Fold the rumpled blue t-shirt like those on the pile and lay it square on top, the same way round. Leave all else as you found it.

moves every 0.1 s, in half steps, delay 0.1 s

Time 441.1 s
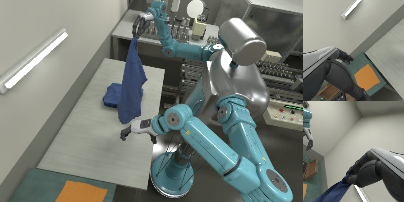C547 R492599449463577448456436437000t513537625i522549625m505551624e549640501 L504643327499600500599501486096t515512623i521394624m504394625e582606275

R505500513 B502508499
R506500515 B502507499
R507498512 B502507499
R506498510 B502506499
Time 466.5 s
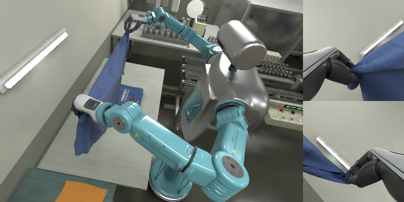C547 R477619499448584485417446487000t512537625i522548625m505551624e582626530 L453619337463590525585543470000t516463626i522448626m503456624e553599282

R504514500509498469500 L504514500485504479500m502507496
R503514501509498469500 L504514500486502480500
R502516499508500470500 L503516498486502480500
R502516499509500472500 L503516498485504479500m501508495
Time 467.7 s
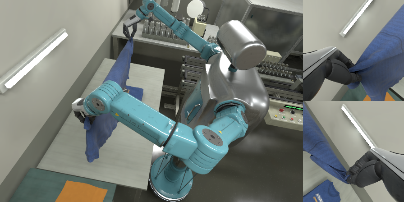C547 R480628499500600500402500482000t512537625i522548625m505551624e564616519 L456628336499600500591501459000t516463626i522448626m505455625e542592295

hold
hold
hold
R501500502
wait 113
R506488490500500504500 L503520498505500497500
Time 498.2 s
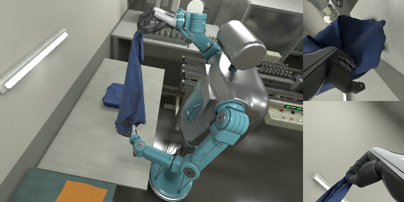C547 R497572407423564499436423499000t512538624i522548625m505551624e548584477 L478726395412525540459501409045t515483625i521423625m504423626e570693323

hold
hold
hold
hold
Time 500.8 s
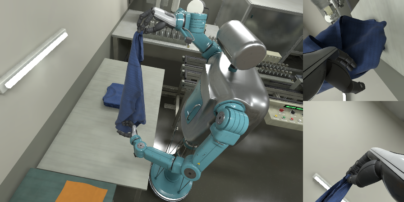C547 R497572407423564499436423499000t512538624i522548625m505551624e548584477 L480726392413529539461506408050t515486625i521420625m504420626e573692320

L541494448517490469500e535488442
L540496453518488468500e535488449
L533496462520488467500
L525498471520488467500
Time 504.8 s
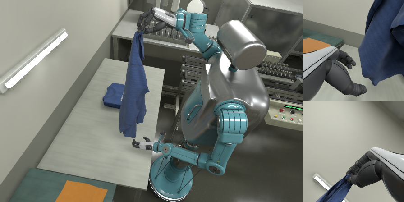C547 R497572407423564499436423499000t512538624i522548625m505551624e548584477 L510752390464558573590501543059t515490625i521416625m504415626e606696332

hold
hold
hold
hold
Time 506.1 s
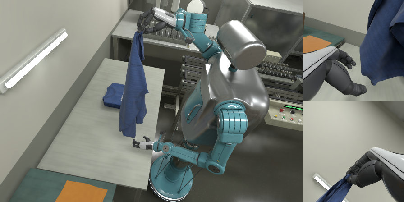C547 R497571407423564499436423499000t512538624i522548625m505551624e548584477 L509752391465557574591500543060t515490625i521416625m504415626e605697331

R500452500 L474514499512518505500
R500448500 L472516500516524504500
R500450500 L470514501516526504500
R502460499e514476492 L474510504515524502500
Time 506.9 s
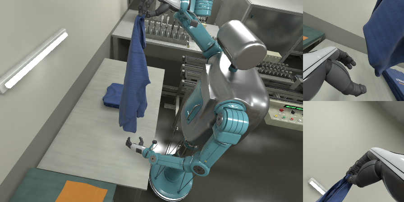C547 R497556407424564499436424499000t512538624i522548625m505551624e552577474 L500756395487539591599499514060t515490625i521416625m504415626e584697331

R500492500 L492502561505510501500
R501494502 L493500560505510501500
R501496502 L494496548505508501500
L493490532503506501500
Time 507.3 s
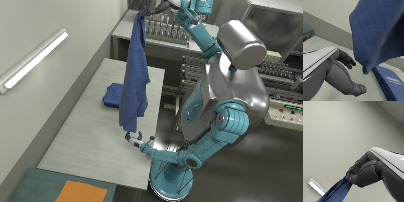C547 R497555407423564499436423499000t512538624i522548625m505551624e552576473 L499755407494535594600500507060t515490625i521416625m504415626e577696340

L496476521
L498464513500502500500e508502470
R502498499 L501464506e507500465
L502470503e504500472
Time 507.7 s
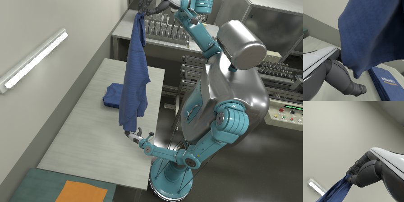C547 R497554407423564499436423499000t512538624i522548625m505551624e552576473 L499749411495535594600500505060t515490625i521416625m504415626e577696336

L501484502e502500485
hold
L500500500
hold
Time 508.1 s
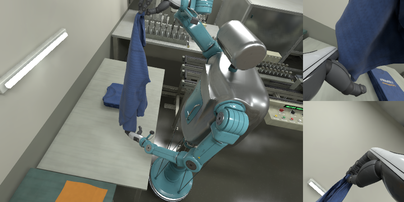C547 R497554407423564499436423499000t512538624i522548625m505551624e552576473 L499747411495534594600500505060t515490625i521416625m504415626e578696334

hold
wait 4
L499494498t500498500i500502500m500502500
L501490497t500495500i500505500m500505500
Lm500505500
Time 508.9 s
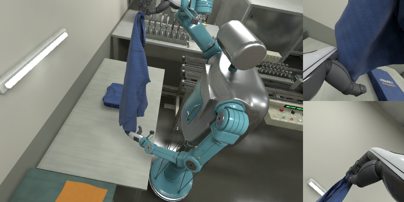C547 R497554407423564499436423499000t512538624i522548625m505551624e552576473 L499746411495534594600500505056t515488625i521418625m504417626e578696333

Lt500496500i500505500m500506500
Lt500496500i500505500m500506500
Li500505500m500506500
Lt500496500i500505500m500506500
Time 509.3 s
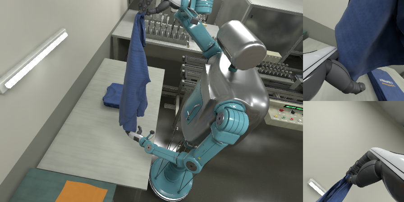C547 R497554407423564499436423499000t512538624i522548625m505551624e552576473 L499746411495534594600500505044t515484625i521424625m504425626e578696332

Lt500495500i500505500m500506500
Li500505500m500506500
Lt500495500i500505500m500506500
Lt500494500i500505500m500506500
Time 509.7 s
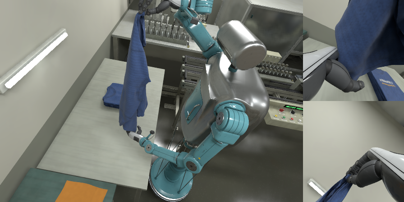C547 R497554407423564499436423499000t512538624i522548625m505551624e552576473 L499746411495534594600500505032t515479625i521430625m504432626e578696332

Lt500494500i500505500m500506500
Lt500494500i500505500m500506500
Lt500494500i500505500m500506500
Lt500494500i500506500m500506500
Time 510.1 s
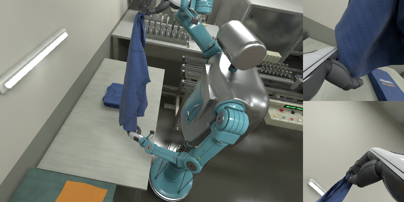C547 R497554407423564499436423499000t512538624i522548625m505551624e552576473 L499746411495534594600500505018t515472625i521437626m504440626e578696332

Lt500494500i500506500m500506500
Lt500494500i500506500m500506500
Lt500493499i500506499m500506499
Lt500493499i500506499m500506499
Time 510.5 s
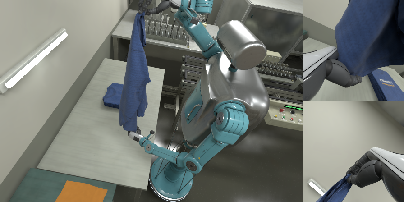C547 R497554407423564499436423499000t512538624i522548625m505551624e552576473 L499746411495534594600500505004t515464625i521444625m504447626e578696332

Lt500494500i500505500m500506500
Lt500495500i500504500m500505500
Lt500493499i500505499
Lt500496499i500507499
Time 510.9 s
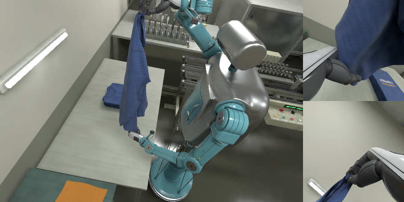C547 R497554407423564499436423499000t512538624i522548625m505551624e552576473 L499746411495534594600500505000t515463626i522448626m504451627e578696332

Lt500490497i500505498m500504498
Lt501479492i499512495m501508495
Lt503469487i498518492m501511494
Lt503467485i497520491m501512493
hold
Li499520490
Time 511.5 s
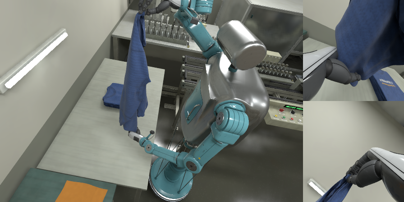C547 R497554407423564499436423499000t512538624i522548625m505551624e552576473 L499746411495534594600500505000t516461625i522448626m505452626e578696332

hold
hold
R506510518499500498500 L486488485499502505500
R512524537495498496500 L474478469497504511500
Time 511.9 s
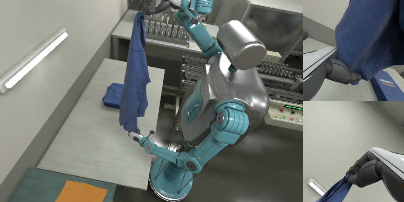C547 R497555408424565498435424499000t512538624i522548625m505551624e552577474 L498745409495535594600502505000t516461625i521448626m506452626e578696332

R518536557491496493500 L463466457495508515500
R521542567488496491500 L457458451494510517500
R522548568489496490500 L454452446493510520500
R521550567489496490500e510542576 L455450448492510521500
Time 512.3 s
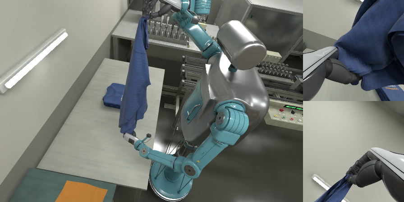C547 R502564421427568491432427503000t512538624i522548625m505551624e552585489 L489737399496538592599514498000t516461625i521448626m506452626e572693324

R520552565489496490500e516544574 L459448450492510521500
R519552563489496490500e518548570 L464446454493510520500
R517554560489496490500 L466444458493508520500
R513556557489496490500 L467440459492508518500e474472460
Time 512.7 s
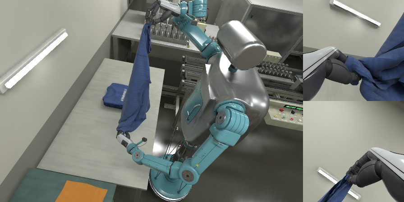C547 R506575434432571483427432506000t512538624i522548625m505551624e556595504 L481726389496543590595529490000t516461625i520448626m506452626e566689315

R513560557489496490500 L469436460494508517500e473468458
R513562557489494490500 L471436459496508516500
R512564560489494490500 L471432459496508516500
R512566563489496490500 L471428459493508516500
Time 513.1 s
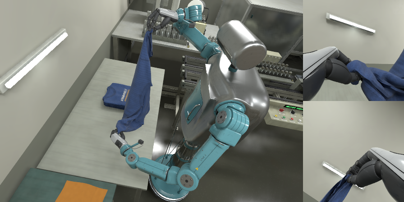C547 R509589446438574475422438508000t512538624i522548625m505551624e564609518 L475712380496547588590540483000t516461625i520448626m506452626e561682307

R512568560488496491500 L472424461493508516500
R511570558488496491500 L472424461494508517500
R510570557488496488500 L474422464496508516500
R511572554488494488500 L475420466496508516500
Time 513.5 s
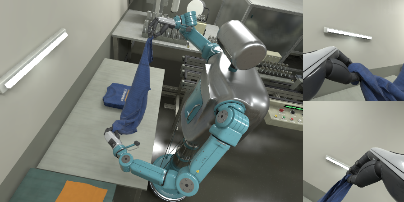C547 R511604458444576466418444511000t512538624i522548625m505551624e581621530 L469696372495550586584549476000t516461625i520448626m506452626e557675301

R511572549489494490500 L478416467494508517500e475458470
R509572546489496490500 L481416472493508516500
R506572538488496491500 L483418475493508516500
R505572532488496491500 L486418480495508515500
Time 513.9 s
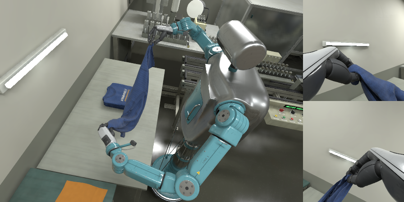C547 R513619467450576458414451512000t512538624i522548625m505551624e603625536 L464679366494554584576558469000t516461625i520448626m506452626e552667295

R503570524489496490500 L491418485496508516500
R501570518489496490500 L494418490494508517500
R499568510489496493500 L498420497493508516500
R499568503489496493500 L501418502495508515500e483462487
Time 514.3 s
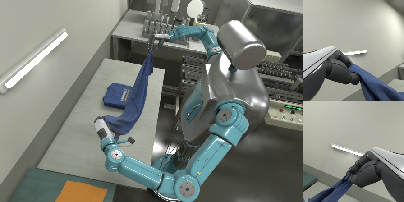C547 R514634471457575450411457513000t512538624i522548625m505551624e613623536 L463661364492557582566565462000t516461625i520448626m506452626e549660293

R499568498490494492500 L502418508495508515500
R498568497489494490500 L506416510495506515500
R499568494489496490500 L509416515495506515500
R499566491490496492500 L509414515496508516500
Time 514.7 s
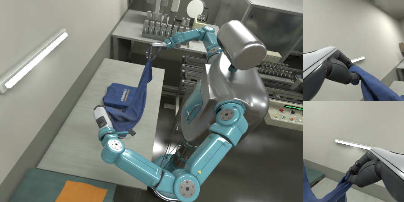C547 R514649470464574443407464513000t512538624i522548625m505551624e614624536 L464644366490559580557570456000t516461625i520448626m506452626e545652291

R498566489490496492500 L511414519496508516500
R497566488489496493500 L513414522495508515500e479460501
R496566486489496493500 L514416524495508515500
R498564485490496492500 L514416524495506515500
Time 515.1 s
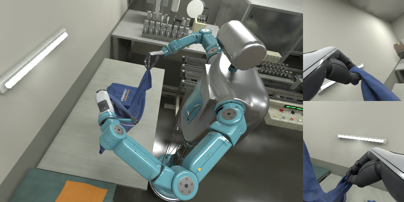C547 R513663467469571436405470513000t512538624i522548625m505551624e611630536 L467626370487561578546574450000t516461625i520448626m506452626e540645292

R499564482490496492500 L516418528495506515500
R496562481490496492500e479528496 L517420529495508515500
R498560480490496492500 L519422528495508515500
R497558479490496492500 L519424528495506515500
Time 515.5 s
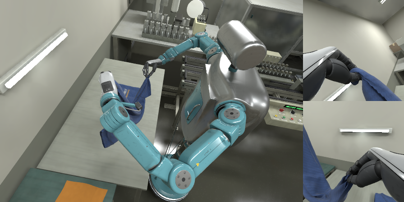C547 R513676463476568430403477511000t512538624i522548625m505551624e606636535 L470609376485563576535576445000t516461625i520448626m506452626e535637295

R495558473489496490500 L520426530496506514500
R490556467488496491500 L524428532495506512500e481456516
R484554454489496493500 L529430537497506511500
R479552445490496492500 L531432540497504511500
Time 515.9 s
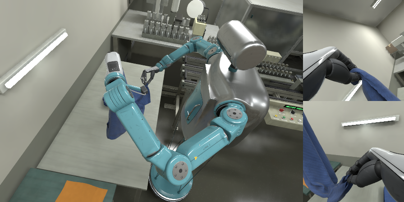C547 R511688455482563424402484510000t512538624i522548625m505551624e600646532 L475593383482564575525577441000t516461625i520448626m506452626e531628299

R478546443490496492500 L533440541497504511500
R480540447490496492500 L531448537496504509500
R483532456494498494500 L525460530499504505500
R487522470495500496500 L518470522500502504500
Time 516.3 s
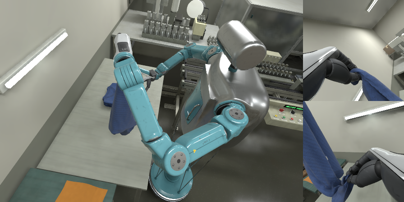C547 R507696444488558420401490508000t512538624i522548625m505551624e591656526 L481582391480564574519577438000t516461625i520448625m506452626e528621303

R494512482 L509484511
L504494502
hold
hold
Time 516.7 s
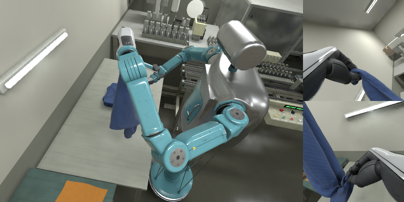C547 R507698441488558419401491508000t512538624i522548625m505551624e590658524 L483580392480564574518577439000t516461625i520448625m506452626e527620304

hold
hold
hold
R500500500500498500500t506525489i497485493m499495497
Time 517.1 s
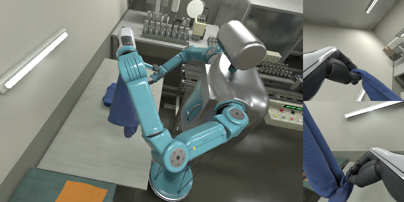C547 R506698442488558419401491508000t512538624i522548625m505551624e590658524 L483580392480564574518577439000t516461625i520448625m506452626e527620304

Rt504505497i499504500m499509500
Rt504482500i500527502m499522501
Rt503472501i501532501m500525502
Rt502472501i499529499m500519501
